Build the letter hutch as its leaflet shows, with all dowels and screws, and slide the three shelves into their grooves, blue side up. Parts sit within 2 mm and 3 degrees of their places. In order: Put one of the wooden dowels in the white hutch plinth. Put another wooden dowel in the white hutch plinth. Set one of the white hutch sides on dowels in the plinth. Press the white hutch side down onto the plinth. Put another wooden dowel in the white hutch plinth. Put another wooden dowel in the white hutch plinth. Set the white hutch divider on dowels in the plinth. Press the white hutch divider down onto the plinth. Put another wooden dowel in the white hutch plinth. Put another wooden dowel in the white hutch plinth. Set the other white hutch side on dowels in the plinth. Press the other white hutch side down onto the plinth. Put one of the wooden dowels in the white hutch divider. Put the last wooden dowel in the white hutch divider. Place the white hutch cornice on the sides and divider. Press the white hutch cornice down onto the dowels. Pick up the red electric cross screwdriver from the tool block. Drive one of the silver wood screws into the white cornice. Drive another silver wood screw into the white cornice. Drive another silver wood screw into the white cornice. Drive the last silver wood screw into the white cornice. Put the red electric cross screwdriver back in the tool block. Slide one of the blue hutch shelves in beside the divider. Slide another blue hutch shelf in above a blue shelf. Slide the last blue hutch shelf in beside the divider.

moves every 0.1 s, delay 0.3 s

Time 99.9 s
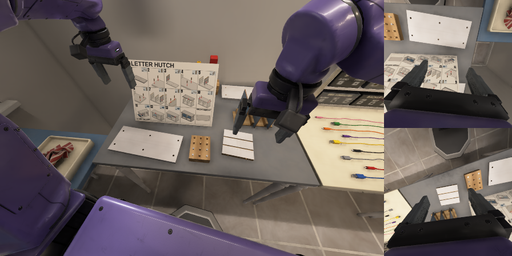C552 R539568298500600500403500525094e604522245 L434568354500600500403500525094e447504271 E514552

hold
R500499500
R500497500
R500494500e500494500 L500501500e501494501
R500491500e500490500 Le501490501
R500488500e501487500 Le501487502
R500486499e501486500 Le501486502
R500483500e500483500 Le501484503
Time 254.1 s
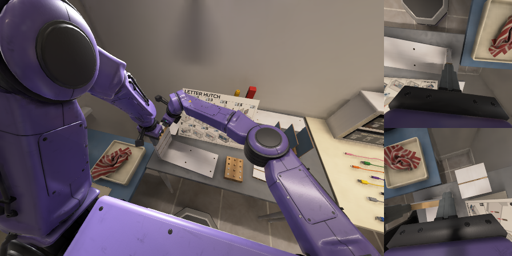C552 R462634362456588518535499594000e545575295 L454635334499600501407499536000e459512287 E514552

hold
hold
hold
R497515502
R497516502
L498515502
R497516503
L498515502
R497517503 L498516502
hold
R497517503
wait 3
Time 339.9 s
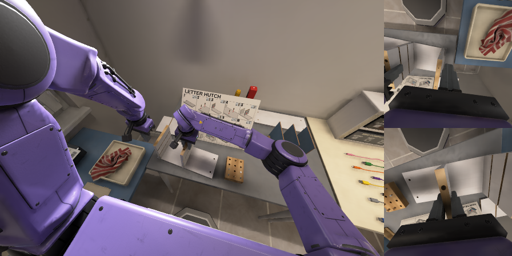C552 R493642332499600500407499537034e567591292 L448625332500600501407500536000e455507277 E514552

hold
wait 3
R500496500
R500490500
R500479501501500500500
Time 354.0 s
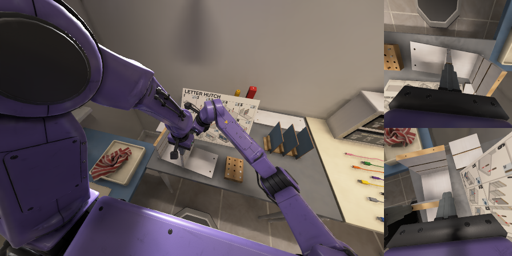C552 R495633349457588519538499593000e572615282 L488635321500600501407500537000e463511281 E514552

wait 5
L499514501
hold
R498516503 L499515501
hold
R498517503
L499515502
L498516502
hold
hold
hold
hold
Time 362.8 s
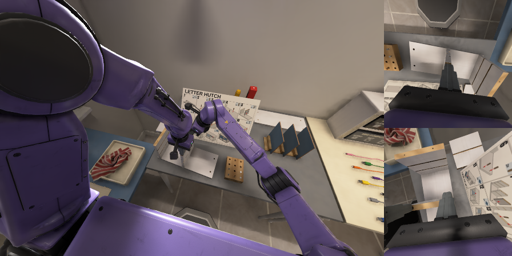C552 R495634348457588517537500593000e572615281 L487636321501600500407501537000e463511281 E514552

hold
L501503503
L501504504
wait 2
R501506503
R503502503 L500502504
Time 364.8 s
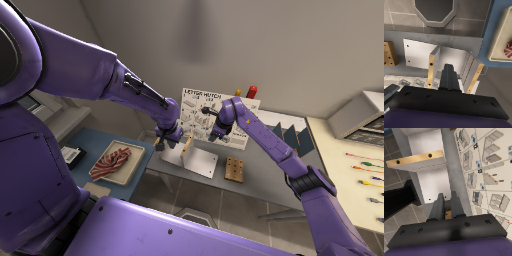C552 R526634337481598508536499593018e593607277 L475627325501600500407501537000e453507277 E514552

R532530487497497493500 L474498510
R532530487497497493500 L474498510
R533529487498497493500e516505483 L474497510
R534529487498497493500e515505482 L474497510
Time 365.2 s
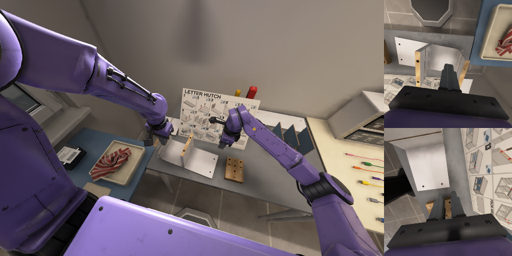C552 R538644332490599504532500595018e601607271 L465626329501600500407501537000e447506278 E514552

R535527487498497494500e516505480 L474497510
R535525488498498496500 L476497510
R527528491499499498500 L480498508
R517529494 L484498506
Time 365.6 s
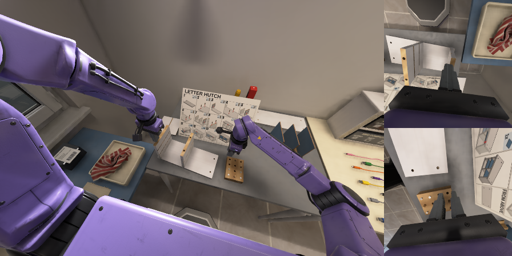C552 R549653328498600501529500596018e605609266 L456624332501600500407501537000e443506279 E514552

R507525497 L489499504
R503518499 L493499503
R501510500 L497500502
hold
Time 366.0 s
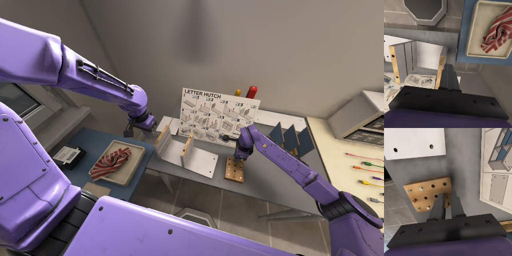C552 R558665324500600500527500596018e610611258 L449623335501600500407501537000e438506280 E514552

hold
hold
hold
hold
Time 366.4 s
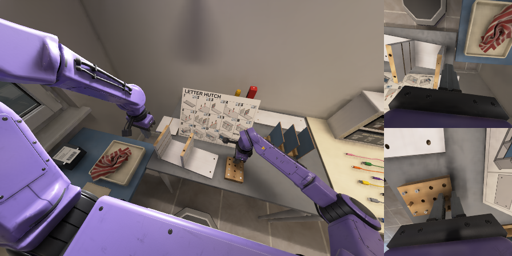C552 R559667324500600500527500596018e609612258 L448623336500600500407500537000e438506280 E514552

L500499498
L500498498
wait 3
R499498499
R499496498
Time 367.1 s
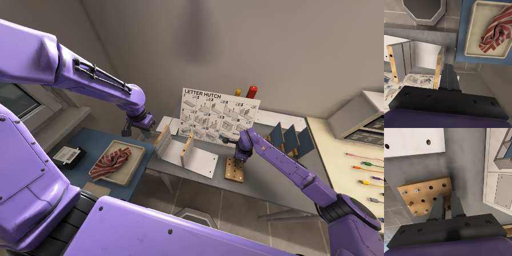C552 R559667324500600500527500596018e609612258 L448623335500600500407500537000e438506279 E514552

R499496498
hold
hold
hold
R500500500500500500482
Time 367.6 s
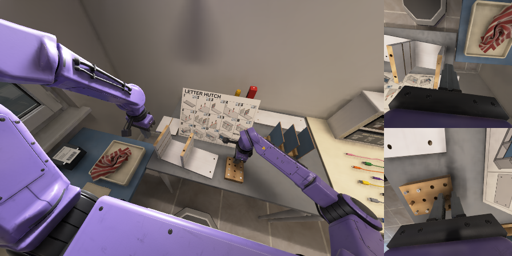C552 R558666324500600500527500596018e610612257 L448623335500600500407500537000e438506279 E514552

hold
hold
hold
hold
hold
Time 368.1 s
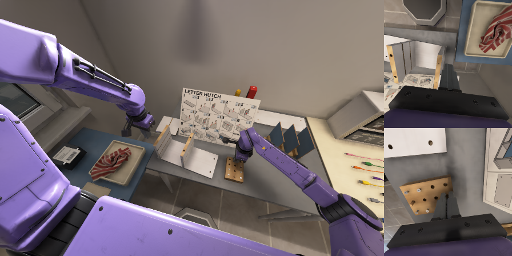C552 R558666324500600500527500596006e610611257 L448623335500600500407500537000e438506279 E514552

R500494500
R500487501
R499477501
R498471501500499500500e502489507
R495475501500493500500e500491507
R492486501500487500500
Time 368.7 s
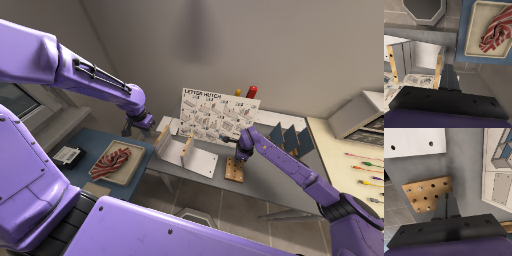C552 R558662324500600500527500596006e611610258 L448623335500600500407500537000e438506279 E514552

R488496500499483500500
R487500501500482500500
R488501502500482500500
R488501501500482500500
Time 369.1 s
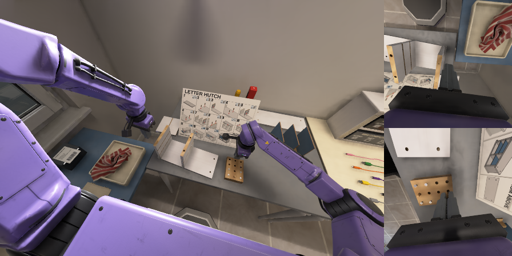C552 R556656324500600500514500599006e610607261 L448623335500600500407500537000e438506280 E514552

R488501501500482500500
R487502501500481500500
R488502502500481500500
R488502501500481501500e494500507
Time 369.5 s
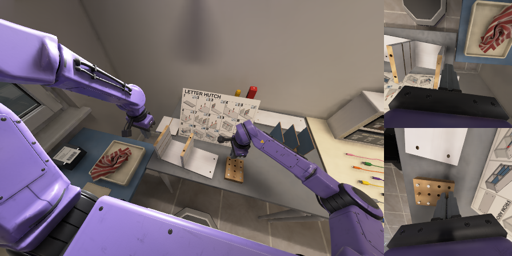C552 R551656325501600500491500600006e609606264 L448623335500600500407500537000e438506280 E514552

R488502501500482501500e494501506
R487502501500482500500e493500507
R487502502500482500500
R487502502500481500500
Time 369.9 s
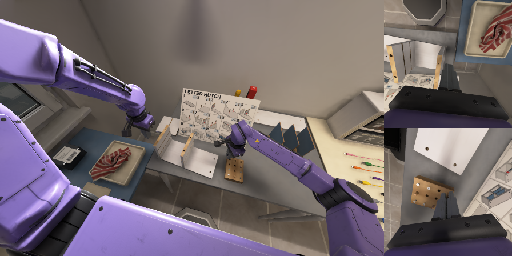C552 R546657325500600500467500594006e607605267 L448623335500600500407500537000e438506279 E514552

R486503501500481500500
R484503502500483500500
R477507505500488500500
R472509507
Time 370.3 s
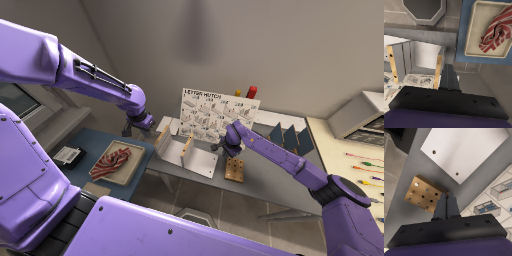C552 R542658326500600500448500585006e605604269 L448623335500600500407500537000e438506280 E514552

R474509507
R481506505
R490504502e492506502
hold
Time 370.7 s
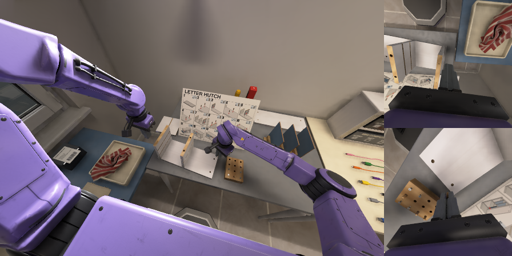C552 R532661328501600499436501577006e597605275 L448623335500600500407500537000e438506280 E514552

hold
hold
hold
R500504500
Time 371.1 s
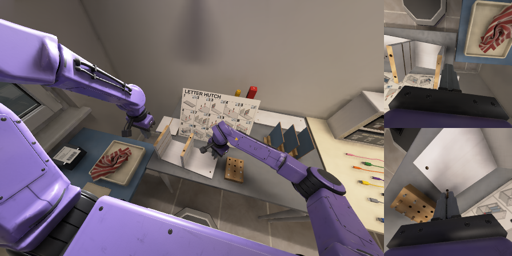C552 R530662329500600500437500577006e595606276 L448623335500600500407500537000e438506280 E514552

R500508500
R501511499
R501510499
hold
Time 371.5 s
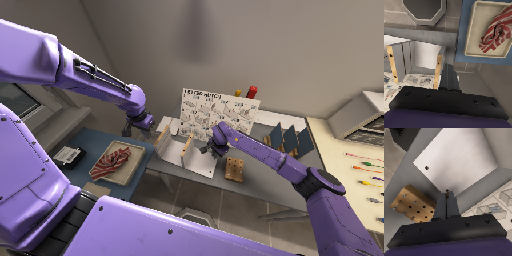C552 R530663329500600500437500577006e595607276 L448623335500600500407500537000e438506280 E514552

hold
hold
hold
R500501500
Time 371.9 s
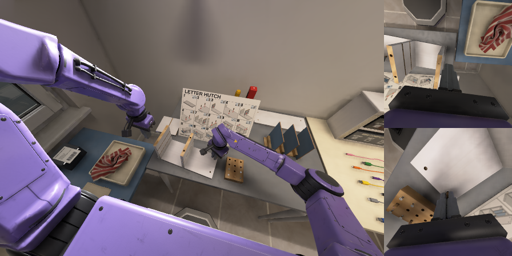C552 R530666328500600500437500577006e595608275 L448623335500600500407500537000e438506280 E514552

R500502500
R500503499
hold
R500502499
R500502500
R500502500
